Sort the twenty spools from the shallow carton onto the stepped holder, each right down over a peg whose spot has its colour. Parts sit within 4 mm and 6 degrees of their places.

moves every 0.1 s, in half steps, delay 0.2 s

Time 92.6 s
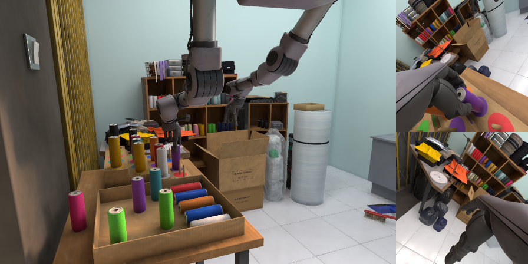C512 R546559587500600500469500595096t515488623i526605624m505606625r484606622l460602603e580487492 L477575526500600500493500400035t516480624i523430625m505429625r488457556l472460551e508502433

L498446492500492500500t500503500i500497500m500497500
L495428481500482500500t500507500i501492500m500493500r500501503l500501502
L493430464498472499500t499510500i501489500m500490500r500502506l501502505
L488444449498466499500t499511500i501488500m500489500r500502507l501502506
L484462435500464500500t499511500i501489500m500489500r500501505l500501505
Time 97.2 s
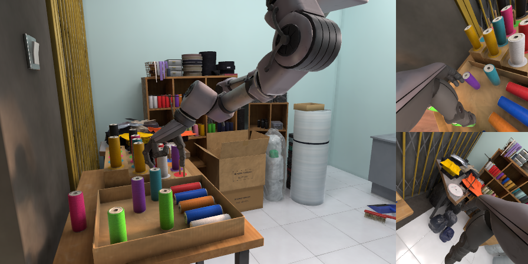C512 R527559588500600500446500584096t515488623i526605624m505606625r484606622l460602603e584487505 L478563429500600501600500497075t515499624i525409625m505409625r489460566l473462559e552485369

L500526436498470499500
L501528454500482500500
L501526478500492500500
L501516491
hold
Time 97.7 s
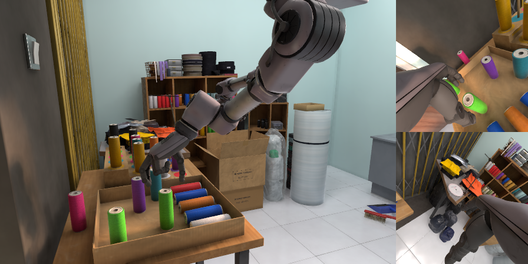C512 R527559588500600500446500584096t515488623i526605624m505606625r484606622l460602603e584487505 L478570415500600500598500519075t515499624i525409625m505409625r489460566l473462559e549482365

hold
L500500500
hold
hold
hold
L497500501
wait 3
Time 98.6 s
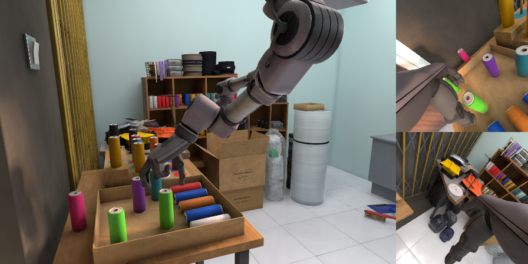C512 R527559588500600500446500584096t515488623i526605624m505606625r484606622l460602603e584487505 L478570415500600500598500519075t515499624i525409625m505409625r489460566l473462559e549483365

L502520501t500495500i500503500m500504500
L501538503t500492500i499507500m500507500
L501540503t500489500i499510500m500510500
L500534500t500489500i499510500m500510500
L500520500t500489500i499510500m500511500
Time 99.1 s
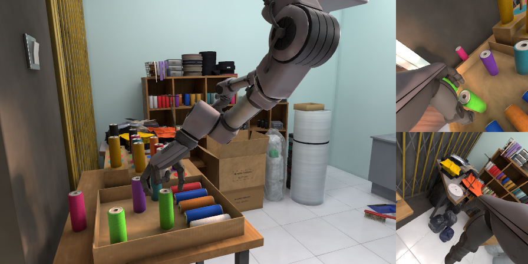C512 R527559588500600500446500584096t515488623i526605624m505606625r484606622l460602603e584487505 L478577415500600500598500519061t515491624i524415625m505415625r489460566l473462559e548485368

Lt500490500i499510500m500511500
Lt500490500i499511500m500511500
L500496500t500492500i499505500m500505500
L500482500t500503500i500505500m500501500
L500462500t501496499i500503499m500503499
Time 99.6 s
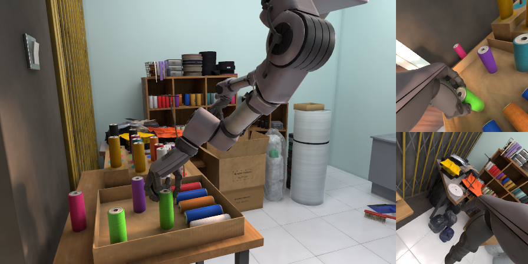C512 R527559588500600500446500584096t515488623i526605624m505606625r484606622l460602603e584487505 L478579415500600500598500519034t515478625i523430626m505429626r489460566l473462559e548486369

L499434497t501488497i500506498m500507497r500500498l500500497
L500408500500502500500t501483496i500505498m500507497r500500497
L500394500500504500500t501483496i500506498m500507497r500500497
L499394502500506500500i499507499m500507498r500500497l500500498
L496398511500508500500i499508499m500509498r500500497l500500498
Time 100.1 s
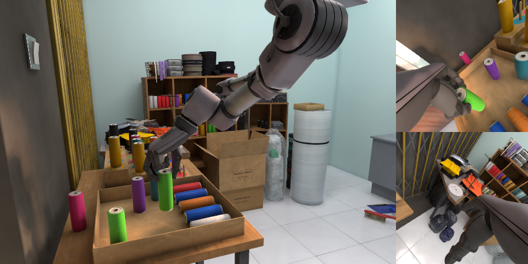C512 R527559588500600500446500584096t515488623i526605624m505606625r484606622l460602603e584487505 L478559415500600500598500518032t515477624i522431625m505431625r489460563l473462557e549478360

L490404524498508499500r500500497l500500498
L478424550498508499500
L468438576500508500500t502484496r500499497l500499498
L463456592499508502500
L462468598500510500500
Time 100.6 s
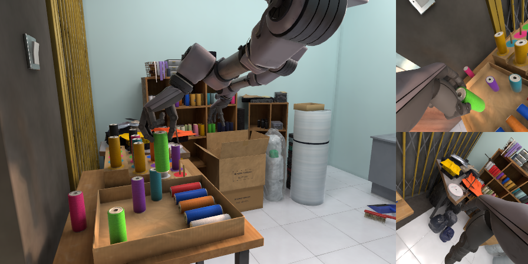C512 R527559588500600500446500584096t515488623i526605624m505606625r484606622l460602603e584487505 L474536426500600500599500510031t515477624i522431626m505431625r489460559l473462554e543479359

L460480601500510500500r500499499l500499498
L457486602500508500500
L460490601500508500500
L459490603500508500500m500509497r500499499l500499499
L458492600500508500500
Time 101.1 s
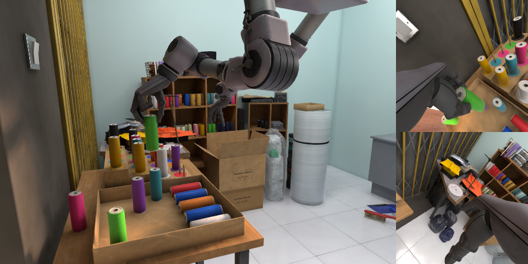C512 R527559588500600500446500584096t515488623i526605624m505606625r484606622l460602603e584487505 L464530450501600500600500503031t515477624i522431626m505431626r488458557l472460551e539496384

L457492602502510501500
L459490603501508503500
L461492600501508503500
L461492600502508501500
L457492602500508500500
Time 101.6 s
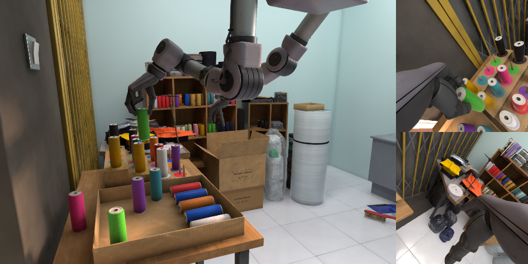C512 R527559588500600500446500584096t515488623i526605624m505606625r484606622l460602603e584487505 L452528478500600500600500495031t515477624i522431626m505431625r488458556l472460550e530503416

L458492600500508500500
L460492601502510501500
L459494603502510501500
L458498600502508501500
L460510597502506501500
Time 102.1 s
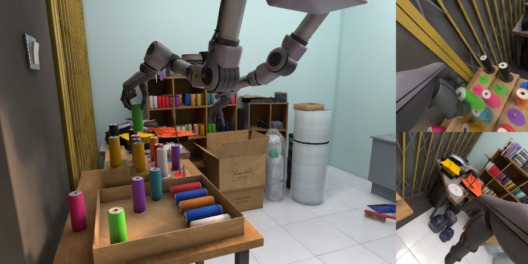C512 R527559588500600500446500584096t515488623i526605624m505606625r484606622l460602603e584487505 L440526506500600499599500486031t515477624i522431626m505431625r488458556l472460550e519499441

L464526590502506501500
L475546564502504501500
L483560537502504501500
L495558513
L499546502t500484497r500499500
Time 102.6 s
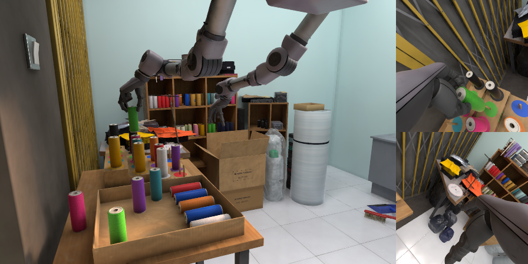C512 R527559588500600500446500584096t515488623i526605624m505606625r484606622l460602603e584487505 L431533528500600499598500480031t515477624i522431626m505431625r488458556l472460550e508488461

L499528497
hold
hold
hold
L500516500499500502500
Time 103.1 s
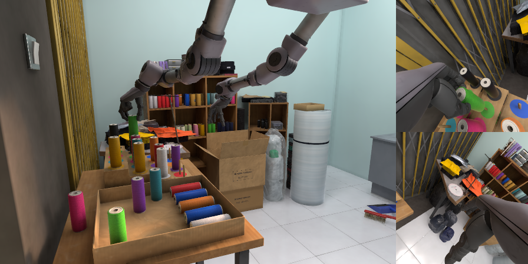C512 R527559588500600500446500584096t515488623i526605624m505606625r484606622l460602603e584487505 L431541529500600500598500480031t514477624i522431626m505431626r488457556l472460550e507487462

L501536503497500501500
L501552503
L500558500
L500556500t503484496
L500552500
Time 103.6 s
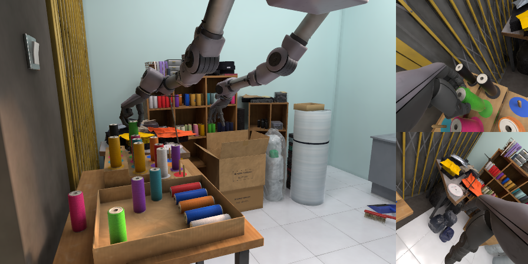C512 R527559588500600500446500584096t515488623i526605624m505606625r484606622l460602603e584487505 L431550530500600498598500480031t514477624i522431626m505431626r488457556l472460550e506485463

L500538500
L500526500
L500512500
L500504500
hold
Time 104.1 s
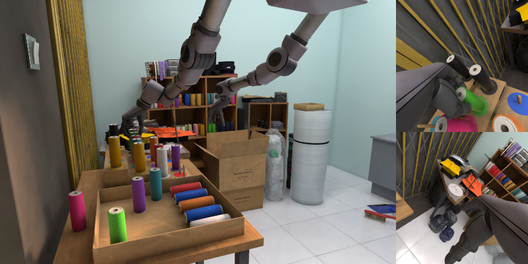C512 R527559588500600500446500584096t515488623i526605624m505606625r484606622l460602603e584487505 L430560530500600499598500480031t515477624i522431626m505431625r488457556l472460550e503482467

hold
Lt501487497i500506498m500506498
Lt500496499i500502499m500502499
L502502497t500501500i500499500m500499500
L501498498
L501484498i500499500m500499500
L501466498t500501500i500499500m500499500
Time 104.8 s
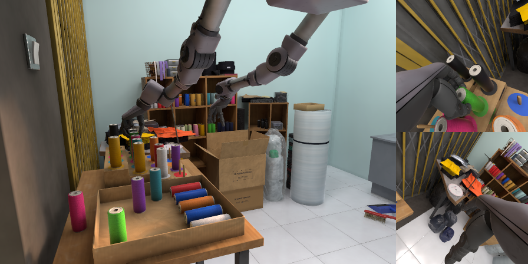C512 R527559588500600500446500584096t515488623i526605624m505606625r484606622l460602603e584487505 L430560530500600499598500480034t515479624i522431625m505430625r488457556l472460550e503482467

L501440494500502500500t500503500i500497500m500497500
L504422481500504500500t500507500i501492500m500493500r500501503l500501502
L513426454500510500500t500509500i501490500m500490500r500503506l501502505
L520448426498518499500t500510500i501489500m500489500r500503507l501502506
L524468403498522499500t500510500i501489500m500489500r500502506l500502505
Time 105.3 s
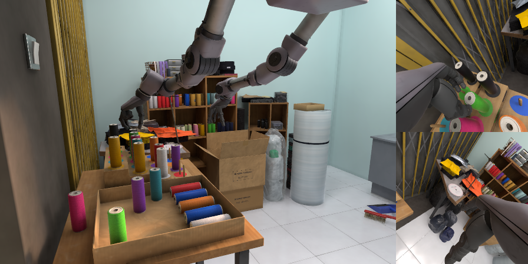C512 R527559588500600500446500584096t515488623i526605624m505606625r484606622l460602603e584487505 L431548528499600499598501478042t515483624i523426625m505426625r488457556l472460551e507487461

L524482391498524499500t500511500i501489500m500489500r500500504l500501504
L527498391498524499500t500507500
L525506392501524498500t500503500
L527510391501526498500r500500501l500500501
L525512390498526499500
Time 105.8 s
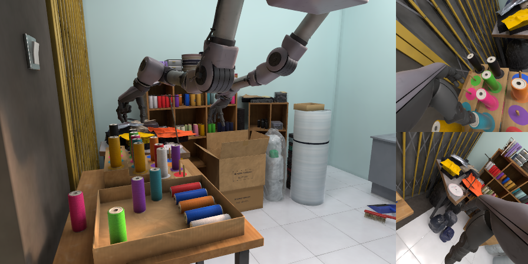C512 R527559588500600500446500584096t515488623i526605624m505606625r484606622l460602603e584487505 L438540503499600499592501460074t515498624i525409626m505409625r489460565l473463559e515500433

L525512390498524499500
L528512389501524498500
L525514392501524498500
L527516391501526498500
L524520394501524498500
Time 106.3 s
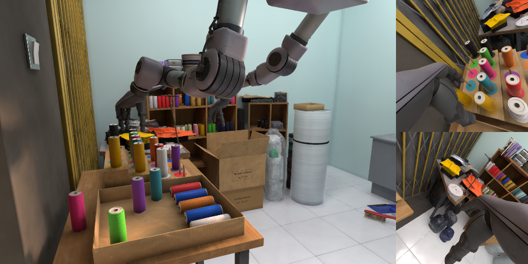C512 R527559588500600500446500584096t515488623i526605624m505606625r484606622l460602603e584487505 L445543473499600499580500440075t515499624i525408625m505408625r489460566l473463560e515498394

L526528395501524498500
L523546409501524498500
L517562431501520498500
L510578459501516498500
L505586484500512500500
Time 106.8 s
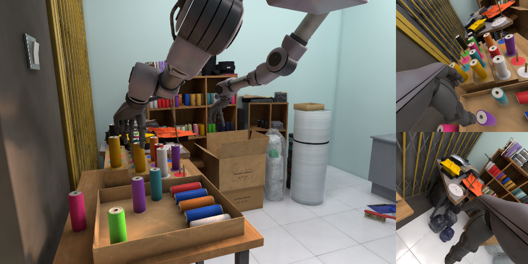C512 R527559588500600500446500584096t515488623i526605624m505606625r484606622l460602603e584487505 L452550445499600500563500422075t515499624i525408625m505408625r489460566l473463560e507476360

L501572498500508500500
L500548500
L498524499
hold
hold
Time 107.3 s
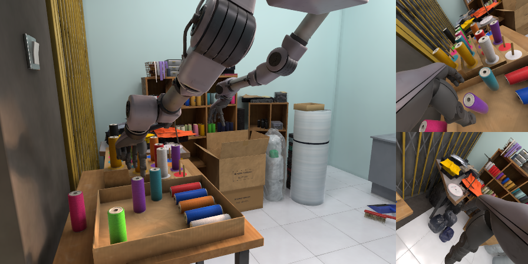C512 R527559588500600500446500584096t515488623i526605624m505606625r484606622l460602603e584487505 L454569440500600500555500416075t515499624i525408625m505408625r489460566l473463560e513482365

hold
hold
L500520500t500498500i500501500m500502500
L500540500t500494500i500505500m500505500
L502540501t500491500i499508500m500508500
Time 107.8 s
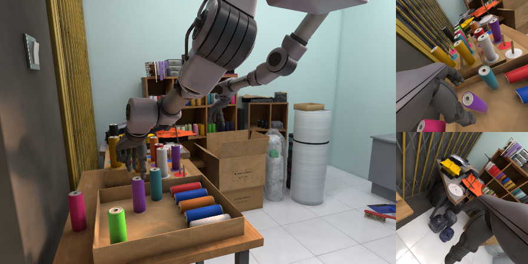C512 R527559588500600500446500584096t515488623i526605624m505606625r484606622l460602603e584487505 L454571440500600500555500417075t515498624i525408625m505408625r489460566l473463560e514483366

L501532498t500489500i499510500m500510500
L499520497t500489500i499510500m500511500
L500508500t500489500i499511500m500511500
Lt500490500i499511500m500511500
L500498500t500491500i499511500
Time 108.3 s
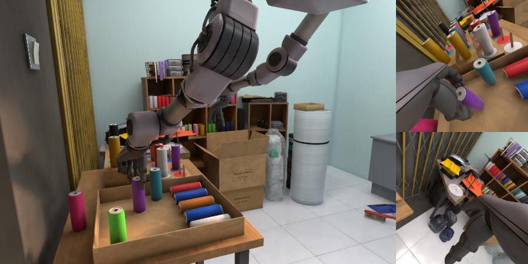C512 R527559588500600500446500584096t515488623i526605624m505606625r484606622l460602603e584487505 L454579439500600500555500417048t515485624i523421626m505422625r489460566l473463560e516488371

L500484500t500496500i500505500m500505500
L498464499t500499499i500501499m500502499
L498436499500506500500t501492498i500504499m500504498r500500498l500500498
L500410500500510500500t502485496i500507498m500507497r500500497
L500400504500516500500t502483496i499507498m500508497r500500497l500500497
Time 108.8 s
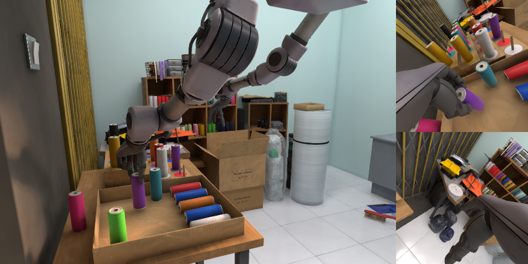C512 R527559588500600500446500584096t515488623i526605624m505606625r484606622l460602603e584487505 L454574440500600500555500416034t515479624i523430625m505430625r489460566l473463560e515486369

L506402513500524500500t501483496i499509498m500509497r500500497
L521414535500528500500r500500497l500500498
L533426559499528497500m500509498r500500497l500500498
L537440575499528497500r500500497l500500498
L538450587500530500500
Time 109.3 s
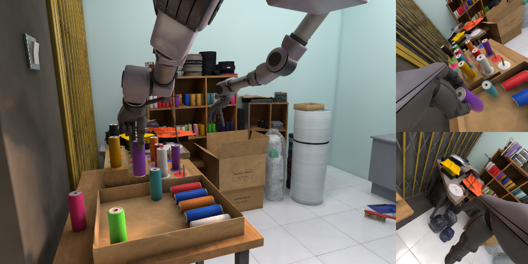C512 R527559588500600500446500584096t515488623i526605624m505606625r484606622l460602603e584487505 L457548445499600500537500407032t514477624i522431625m505430625r489460561l473463556e501468356

L536460593501530498500r500499497l500499498
L532466597501528498500
L524470602500530500500
L517474602500530500500t502483496r500499499l500499498
L504476604501530498500
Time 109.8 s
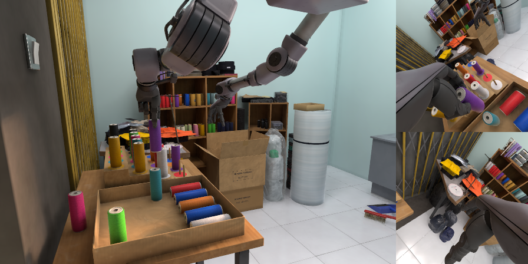C512 R527559588500600500446500584096t515488623i526605624m505606625r484606622l460602603e584487505 L467536472499600500507500400032t514477624i522431625m505430626r488459557l473462553e505488377

L493476607501530498500
L483478606500528500500
L474482601500528500500m500509497r500499500l500499500
L466490598500528500500
L464498597500528500500
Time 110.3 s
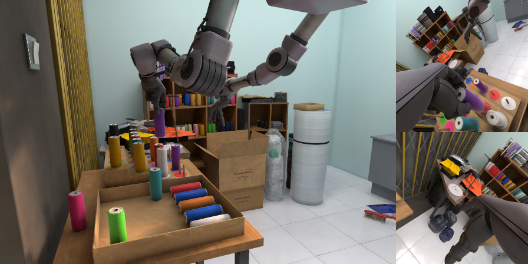C512 R527559588500600500446500584096t515488623i526605624m505606625r484606622l460602603e584487505 L465530498500600500482500402032t515477624i522431625m505430626r488458556l472461551e506498408

L470518580500524500500
L478540554499520502500
L487564527501516503500
L495576509502512501500
L500568500
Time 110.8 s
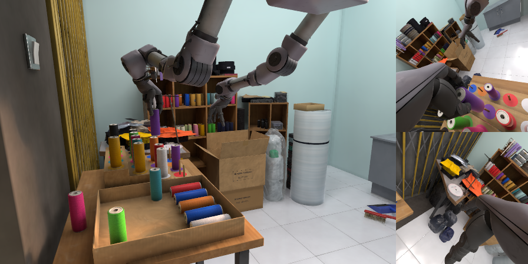C512 R527559588500600500446500584096t515488623i526605624m505606625r484606622l460602603e584487505 L457536519500600499459500409032t515477624i522431625m505430626r488457556l472460551e499494439

L500548500
L498522499
L499508497
hold
hold
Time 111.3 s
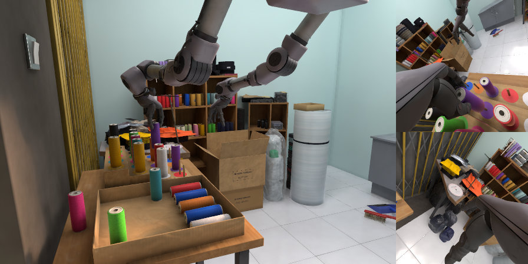C512 R527559588500600500446500584096t515488623i526605624m505606625r484606622l460602603e584487505 L457549519500600500456500410032t515477624i522431625m505430625r488457556l472460551e499493442

L500516500
L501536498502502501500
L501552498
L501558498
L500556500
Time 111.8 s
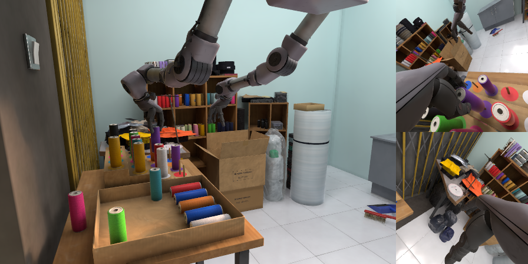C512 R527559588500600500446500584096t515488623i526605624m505606625r484606622l460602603e584487505 L457556519500600501455501411032t515477624i522431625m505430626r488457556l472460551e499492443

L500550500
L500538500
L500526500
L500512500
hold
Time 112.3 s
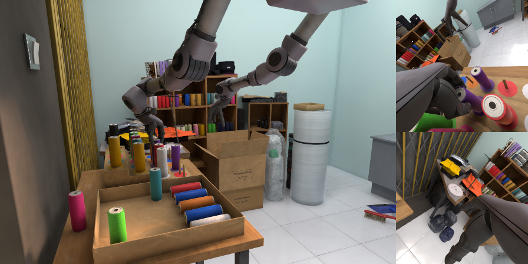C512 R527559588500600500446500584096t515488623i526605624m505606625r484606622l460602603e584487505 L457568519500600501455501411031t515477624i522432625m505431625r488457556l472460551e497490447

hold
Lt502488498i500506499m500507498
L501502498t501496499i500502499m500502499
Lt499500500i500499500m500499500
L500498500t499500500
L500486500t499500500i500499500m500499500
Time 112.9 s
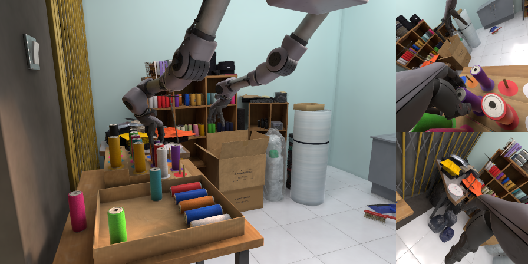C512 R527559588500600500446500584096t515488623i526605624m505606625r484606622l460602603e584487505 L457568519500600501455501411032t516478624i522431625m505431625r488457556l472460551e498490447

L500470500500498500500t500501500i500499500m500499500
L500444496500494500500t500503500i500497500m500497500
L500426488500490500500t500507500i501492500m500493500r500501503l500501502
L504430465498482499500t500509500i501490500m500490500r500501505l500502505
L507442444498474499500t500511500i501489500m500489500r500501505l501502506
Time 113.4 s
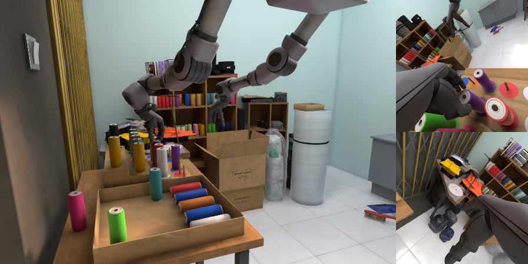C512 R527559588500600500446500584096t515488623i526605624m505606625r484606622l460602603e584487505 L457561519499600501457501410037t515480624i523429625m505428625r488457556l472460551e499492444

L510464423500468500500t500511500i501489500m500489500r500501505l500501505
L510482411501464498500t500510500i501489500m500490500r500501504l500500503
L511496405499464497500r500501504l500500502
L511506405499464497500t501503500
L511512405500464500500
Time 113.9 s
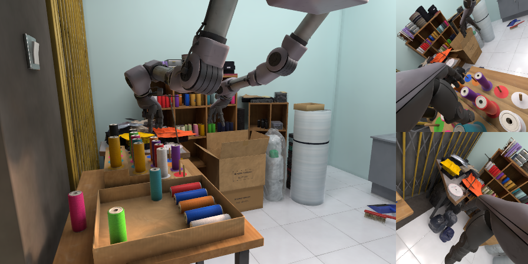C512 R527559588500600500446500584096t515488623i526605624m505606625r484606622l460602603e584487505 L459548503499600501481500402069t514496624i524412625m505411626r489459563l473462558e505499419

L511516405500464500500
L511520405500464500500
L510526411500466500500
L510536415500466500500
L508546426500466500500
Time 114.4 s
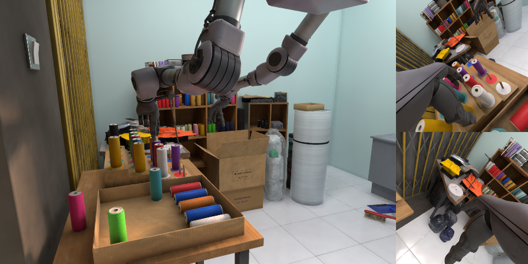C512 R527559588500600500446500584096t515488623i526605624m505606625r484606622l460602603e584487505 L462551477500600500515500401076t515499624i525408625m505408626r489459566l473462559e512495388

L507560448500472500500
L506568469500480500500
L503556488500488500500
L500542496
L500522500499498502500
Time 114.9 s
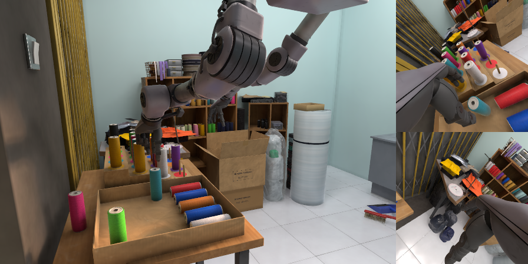C512 R527559588500600500446500584096t515488623i526605624m505606625r484606622l460602603e584487505 L464565460500600500541500409076t515499624i525408625m505408626r489459566l473462559e522492377

hold
hold
hold
L500520500t500495500i500504500m500503500
L500540500t500492500i499507500m500507500
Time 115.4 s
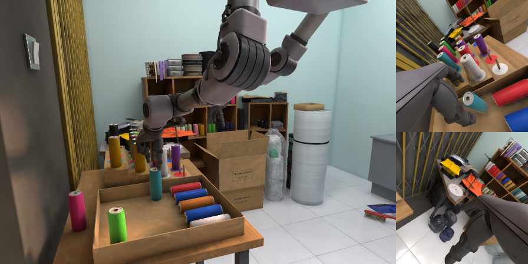C512 R527559588500600500446500584096t515488623i526605624m505606625r484606622l460602603e584487505 L464570459500600500544500410076t515499624i525408625m505408626r489459566l473462559e524494380

L502542501t500489500i499510500m500510500
L500532500t500489500i499510500m500511500
L498518499t500489500i499511500m500511500
L500508500t500490500i499511500m500511500
Lt500490500i499511500m500511500
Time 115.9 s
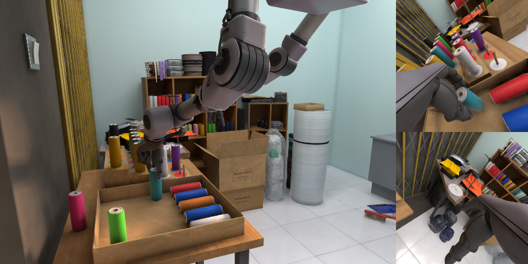C512 R527559588500600500446500584096t515488623i526605624m505606625r484606622l460602603e584487505 L464579459500600500544500410051t515486624i523420625m505420626r489459566l473462559e525496384

L500496500t500491500i500505500m500506500
L500482500t500502500i500501500m500501500
L500464500t500496499i500503499m500503498r500500499
L500436500500498500500t501489497i500506498m500507497r500500497l500500498
L498412499498494499500t501483496i499508498m500508497
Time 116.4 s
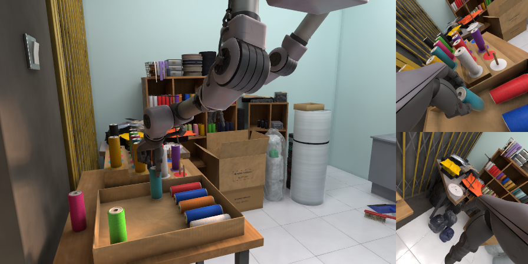C512 R527559588500600500446500584096t515488623i526605624m505606625r484606622l460602603e584487505 L464575459500600500544500410035t515479625i523430625m505430626r489459566l473462559e524495382

L497398501500490500500r500500497l500500497
L499394502501488498500t501483496i499509498m500509497r500500497
L499392502501488498500l500500498
L495396504500488500500r500500497l500500498
L479402516500488500500l500500498
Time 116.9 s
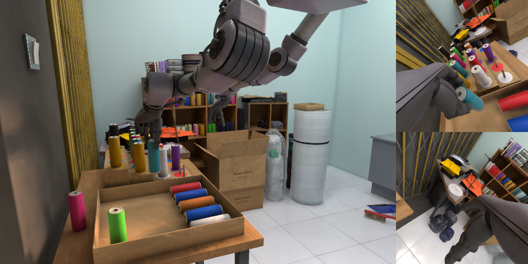C512 R527559588500600500446500584096t515488623i526605624m505606625r484606622l460602603e584487505 L464548460500600500552500415031t515477624i522431625m505431625r489459561l473462556e520488371

L460408530500486500500r500499497l500499498
L440426544500486500500
L428444553498486499500r500499498l500499498
L420458558498488499500
L417468560500488500500
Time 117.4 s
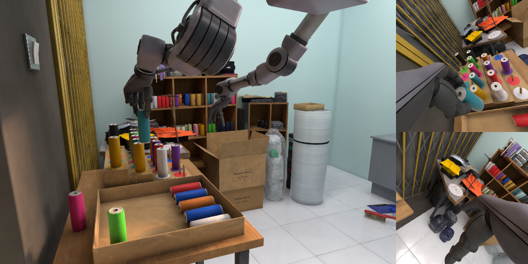C512 R527559588500600500446500584096t515488623i526605624m505606625r484606622l460602603e584487505 L454527467500600500561500421031t515477624i522431625m505431625r488458557l473461553e506485372

L417478560500486500500r500499499l500499499
L415486564499486502500
L419500560501488503500
L428516553501490503500
L449538535499492502500
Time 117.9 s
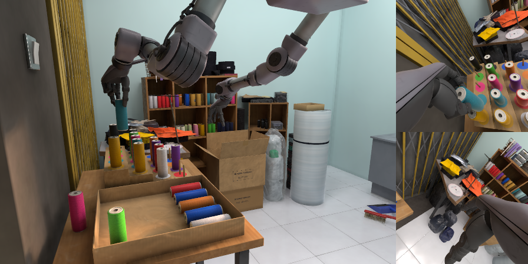C512 R527559588500600500446500584096t515488623i526605624m505606625r484606622l460602603e584487505 L431521483501600500571499429031t515477624i522431625m505431625r488457556l472460551e493491397

L474554522499494502500
L491556508
L499544502501498503500
L501524498
L501510498
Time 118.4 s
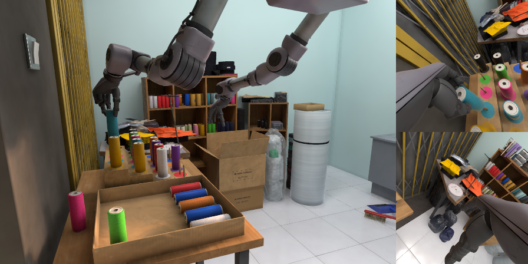C512 R527559588500600500446500584096t515488623i526605624m505606625r484606622l460602603e584487505 L421532490500600500575500434031t515477624i522431625m505431625r488457556l472460551e494494414

hold
hold
L501518498
L500536500501500498500
L500552500
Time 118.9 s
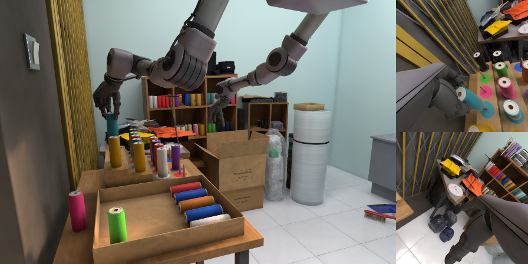C512 R527559588500600500446500584096t515488623i526605624m505606625r484606622l460602603e584487505 L421534490500600500575500434031t515477624i522431625m505431625r488457556l472460551e494494414

L500558500
L503558499
L501552498
L500538500
L499526502
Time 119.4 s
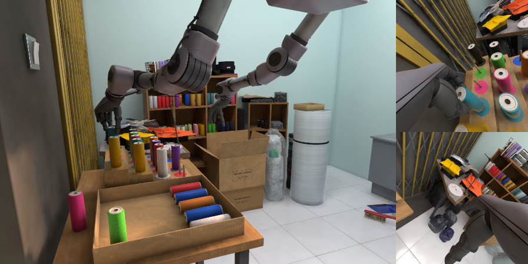C512 R527559588500600500446500584096t515488623i526605624m505606625r484606622l460602603e584487505 L421550490501600500575499434031t515477624i522431625m505431625r488457556l472460551e497496418

hold
L500502500
hold
hold
Lt501491498i500504499m500504499
L501500498t501500500i500501500m500501500
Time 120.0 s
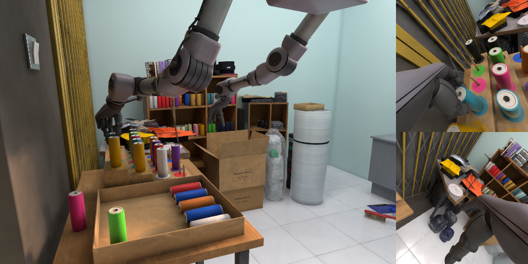C512 R527559588500600500446500584096t515488623i526605624m505606625r484606622l460602603e584487505 L421553490501600500575500434033t515478624i522431625m505431625r488457556l472460551e498496419

L500498500t500501500i500499500m500499500
L498496499
L500482500t499500500i500499500m500499500
L500466500t500501500i500499500m500499500
L499444495t500505500i500495500m500494500
L498428483t500508500i501491500m500491500r500502505l500501504
L495442458t500510500i501489500m500489500r500503506l501502505
